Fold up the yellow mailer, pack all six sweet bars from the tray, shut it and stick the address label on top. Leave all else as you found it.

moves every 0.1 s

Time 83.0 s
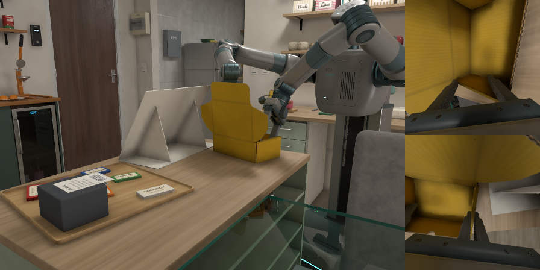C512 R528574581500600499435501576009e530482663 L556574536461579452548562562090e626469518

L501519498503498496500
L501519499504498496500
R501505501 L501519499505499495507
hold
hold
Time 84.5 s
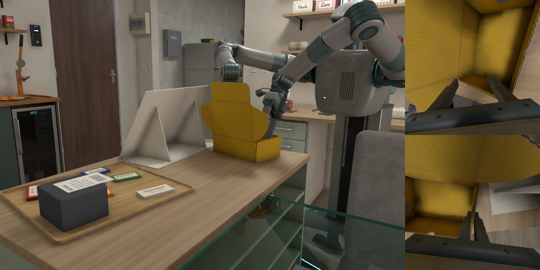C512 R528574582500600499435501576009e530482664 L555569536464582457537555575088e629466517

L512497494531462513500
L515507494536455507500e527525460
L517514499538448499500e518527470
L517514507536444492500e507527482
R501505501 L515512515532442486500e495529493
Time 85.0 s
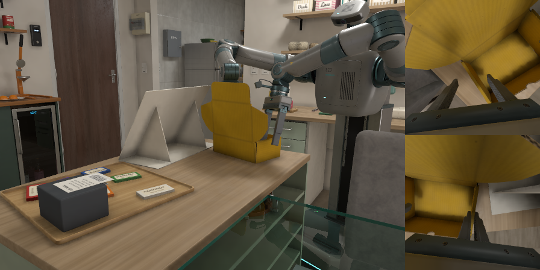C512 R528574581500600499435500576009e530482664 L561572535480596480474514596088e639475503

L512509518527448483500e490527499
L508504514517466487500
L504501507
hold
hold
hold
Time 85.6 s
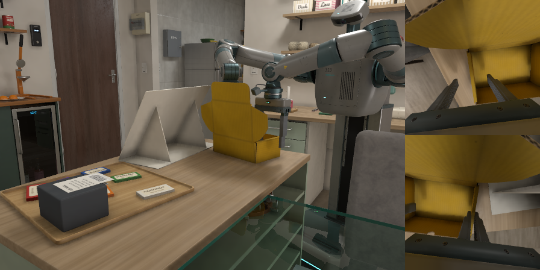C512 R528574581500600499435500576009e530482663 L564574540500600500434500575088e636481502

hold
hold
L501500500
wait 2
R501502501501500500540 L501500500500500500460
R500499500500497502540 L502500501500501500460
R491494498494480510540 L502500501500501500460
R484489496489461520539e500491524 L502499501500500500460
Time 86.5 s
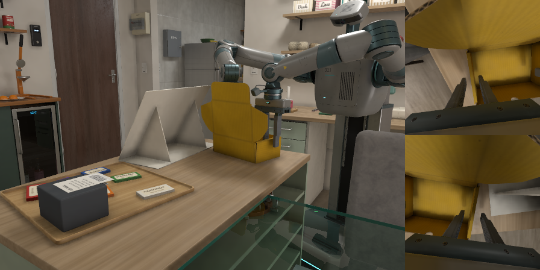C512 R527575581497600498430499571063e530482664 L564574540500600500434500575037e636481502

R482488492488447529500 L502498501500500501463
R486487487491442535500
R494487483499444537500 L501501500
R501488482506449538500e504487489 L501502500500500500500
R506494482513455534500e507483470 L501503500
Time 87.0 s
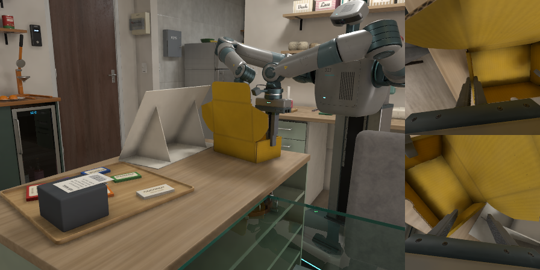C512 R522570576462588472408460500088e531477672 L564574540500600500434500575009e637481502

R507500486518462528500e506490465 L502503499
R503505494517473518500e501503478 L503504498
R498506501512483510500e497510495 L504504497
R497505504506492504500
hold
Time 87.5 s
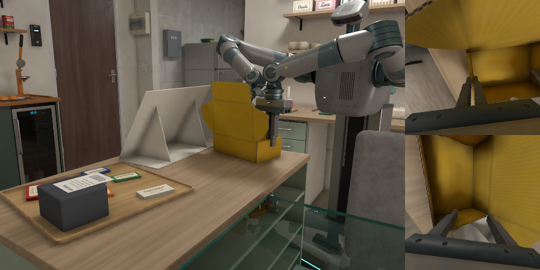C512 R523571573451582470430442458088e532476664 L564574540499600501434499575009e637482502

R497501504
hold
hold
R498506504501500501500
R499512504
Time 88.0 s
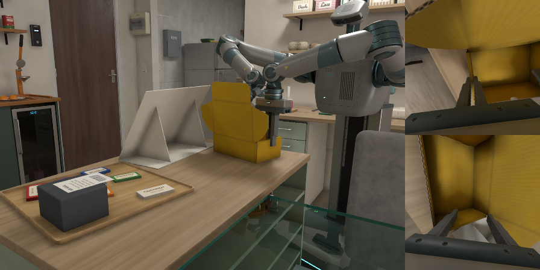C512 R523571573451581469431442456088e531477665 L564574540499600501434499575009e637482502

R500517505501501501500
R499519504 L503504498
R499517503501502501500
R499517503501502499500 L502503499
R500518502501503497500 L501503500
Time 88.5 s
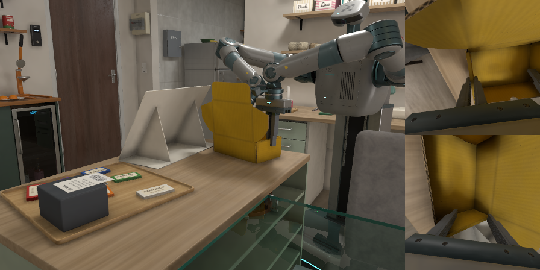C512 R523575573448579468433439458090e530480663 L564574540499600500434499575009e637482502

R501518501
R502518501502503495497
R502517501
R503508501
R503499500
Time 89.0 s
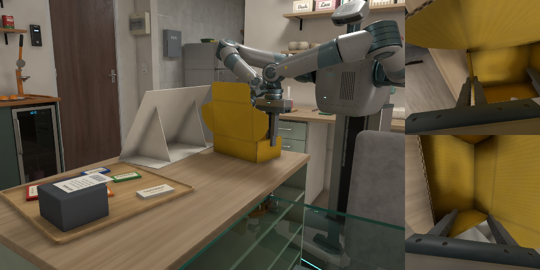C512 R523575573446578468433437460090e530481663 L564574540500600500434500575009e636482502

R503489500502502493500e504485501
R503481500499505493500
R501478503491515488500
R499483508484526481500
R497495513482537473500
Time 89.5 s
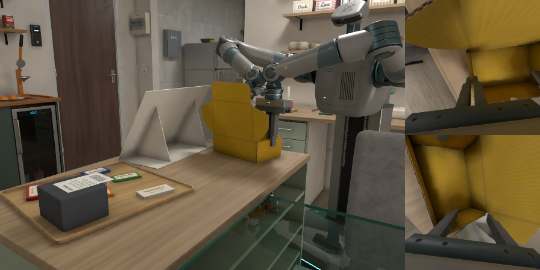C512 R524569573452582470423444471087e531478668 L564574540500600500434500575009e637482502

R497505515486544466500e494517525
R502512516493551463500e496515506
R508513515500556463500e498511489
R517512513508558465500e499510474
R521509510513554470500e501508465
